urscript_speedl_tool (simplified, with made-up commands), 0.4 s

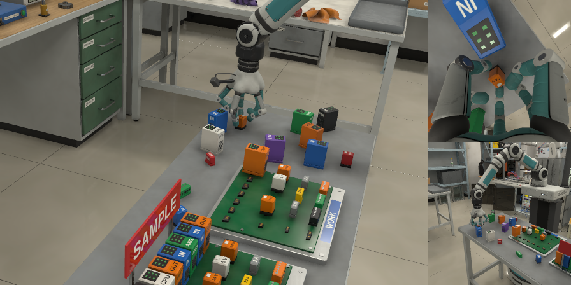R 135 667 1475, 0 100 0, 50 0 86, 41, tips 0 -37 146, 26 -9 109, 14 20 147, -14 20 147, -25 -8 108. Base. Camera 685, 4 46 89, 100 -8 0

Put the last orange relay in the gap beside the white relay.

speedl(in_tool([0.000, 0.000, 0.000, 0.00, 0.00, 0.00]), a=5)
rq_move(206)
set_thumb([0.000, 0.022, 0.000])
set_index([0.000, 0.000, 0.000])
set_middle([-0.005, -0.008, 0.000])
set_ring([0.005, -0.008, 0.000])
set_little([0.000, 0.000, 0.000])
set_base([0.000, 0.000, 0.000])
